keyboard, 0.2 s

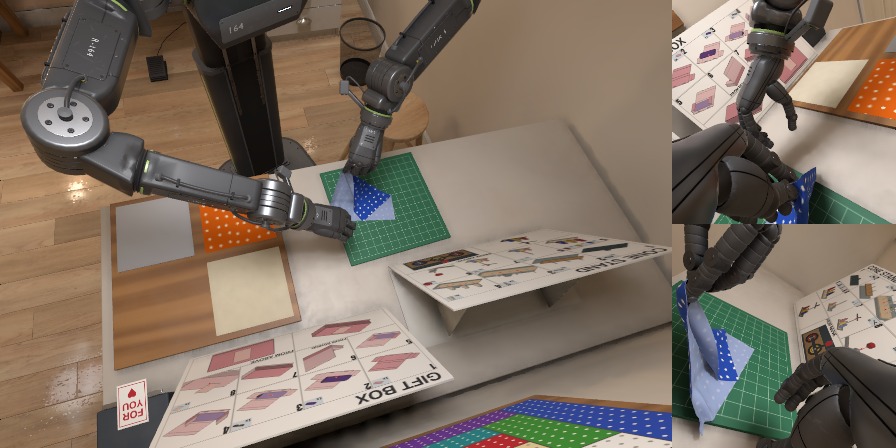R 40 701 305, 13 98 13, 99 -12 -6, 33, tips 13 17 104, 17 61 105, 4 63 105, -10 61 102, -23 63 92. L 72 657 426, -17 98 3, 18 0 98, 0, tips 14 -44 102, 20 -47 107, 4 -36 103, -10 -38 102, -23 -40 92. Base. Camera 1633, 6 91 40, 100 -6 0

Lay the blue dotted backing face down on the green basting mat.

R> a12 r1 s3 i3 e7 l2 x3 thumb 0 -2 1 index 0 1 1 middle 0 -2 0
